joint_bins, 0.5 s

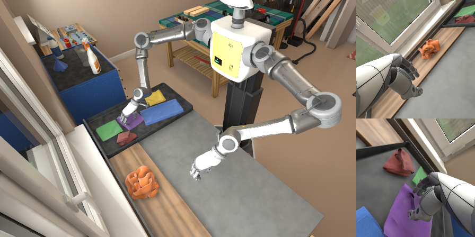R joints 70 54 -117 93 16 -43 102, 684 -309 34, 4 -21 -98, 100 6 2, 52, tips 13 17 134, 25 85 135, 6 85 135, -11 85 131. L joints 55 84 -78 117 52 -35 47, 616 375 201, 0 0 -100, -94 33 0, 30, tips 15 -28 135, 24 -74 136, 6 -74 135, -11 -74 132. Torso joints 796. Base. Camera 943 739 1061, -37 -59 -72, -81 59 -7

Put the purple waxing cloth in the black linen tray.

128 122 121 124 116 123 123 129 128 128 128 128 128 128 128 128 128 128 128 128 128 128 128 128 127 128 128 73 128 128 128 128 128 128 128 128 128 128 128 128 129 128 128 128
